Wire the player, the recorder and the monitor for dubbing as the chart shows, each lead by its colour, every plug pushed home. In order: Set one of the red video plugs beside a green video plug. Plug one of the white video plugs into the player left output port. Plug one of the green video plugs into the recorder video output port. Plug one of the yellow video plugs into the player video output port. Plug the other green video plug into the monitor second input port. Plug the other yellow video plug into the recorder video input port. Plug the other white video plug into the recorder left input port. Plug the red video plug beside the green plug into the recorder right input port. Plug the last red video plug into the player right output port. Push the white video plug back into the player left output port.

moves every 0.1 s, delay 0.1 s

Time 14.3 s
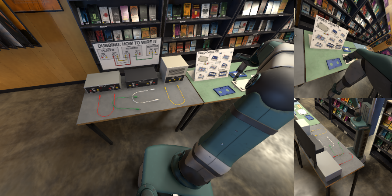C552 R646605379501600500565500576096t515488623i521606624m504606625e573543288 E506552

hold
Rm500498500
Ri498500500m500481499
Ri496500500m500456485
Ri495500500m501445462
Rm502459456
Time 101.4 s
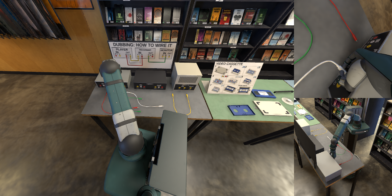C551 R436683428554582519416555505001t518534606i519556608m506545563e458575351 E425552

R499499500502499501500
R499499500503499501500t500506497
R500499501504499501500i502492495
R500499501504499501500
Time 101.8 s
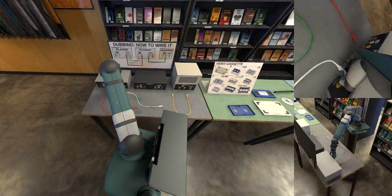C551 R436683428553582522416554506001t518534606i519556608m506545563e458574350 E425552

R500499501505498501500
R499500501505498501500
R499500501505498501500
R499500502505498501500
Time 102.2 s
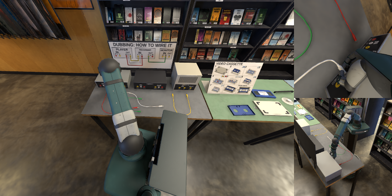C551 R436683428552581528415552507001t518534606i520556608m506545563e458572349 E425552

R500500502505498501500
R500500502504498501500
R500500502503498501500
R500499502503498500500
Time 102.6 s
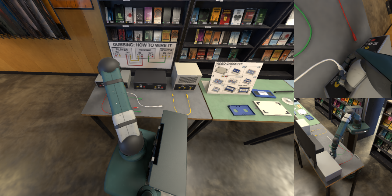C551 R436683429550580534414550508001t518534606i520556608m506545563e459570348 E425552

hold
R500499502
hold
hold
R500499502501500500500t500507498i501491494
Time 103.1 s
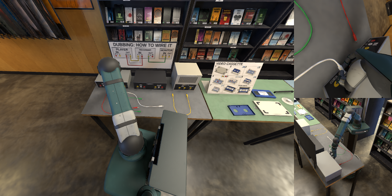C551 R436683429549579537414550508001t518534606i520556608m506545563e459570347 E425552

R500499501502499500500t500507497
R499499501503498501500i501490493
R499499502504498501500
R500499502504498501500
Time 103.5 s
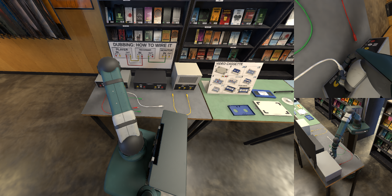C551 R435683429548578540413549508001t518534606i520556608m506545563e459569347 E425552

R500498502504498500500
R500498502505497500500
R500498503505497501500
R500498503505497501500
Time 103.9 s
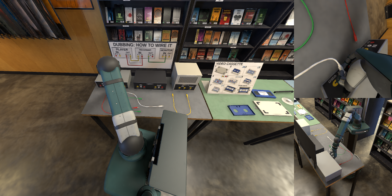C551 R435683430546576547413548507001t518534607i519556608m506545563e459568346 E425552

R501498503505498500500
R501499504504498500500
R501499504503499500500
R500499504502499500500
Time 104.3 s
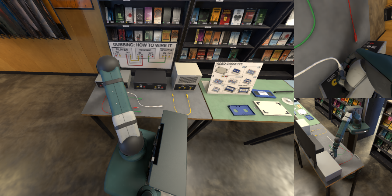C551 R435682431544573553412548507002t519534607i519556608m506545563e460567345 E425552

R500500504502499500500
hold
R501500503
hold
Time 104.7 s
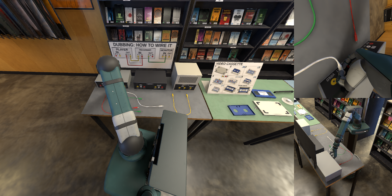C551 R435682431543572555412547507002t519534607i519556607m506545563e460567345 E425552

hold
hold
Rt500506498i501493497
Rt500502499i500498499
Rt500499500i500501500
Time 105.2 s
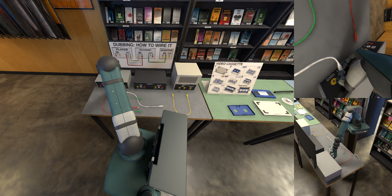C551 R435682431543572555412547507002t519534607i519556607m506545563e460567345 E425552

Rt500496501i499504500
Rt500494501i500504500
Rt500497500
Rt500500499
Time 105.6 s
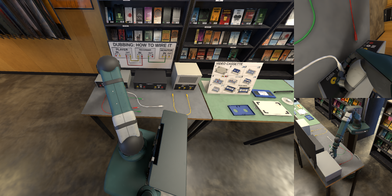C551 R435682432543572555412547507007t519530607i519559608m506545563e460567345 E425552

hold
hold
R500500498
R501501495499500500500
R501501492498500499500i500502500m500500501
